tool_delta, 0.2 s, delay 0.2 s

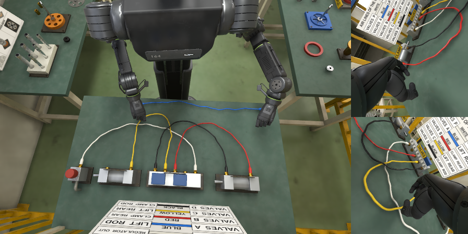R -180 861 320, -12 99 -8, 41 -2 -91, 10, tips 15 23 90, 14 56 91, 6 36 62, -8 34 55, -18 33 50. L 399 834 273, 16 96 -24, 56 11 82, 11, tips 15 -23 91, 14 -56 92, 6 -37 62, -8 -34 56, -18 -33 50. Base. Camera 950, -1 94 34, 100 1 0

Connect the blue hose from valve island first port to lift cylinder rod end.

R509439504506502529499t500500500i500500500m500500500r500500499l500500499 L496571502487507465499t500500500i500500500m500500500r500500500l500500500 B500500500
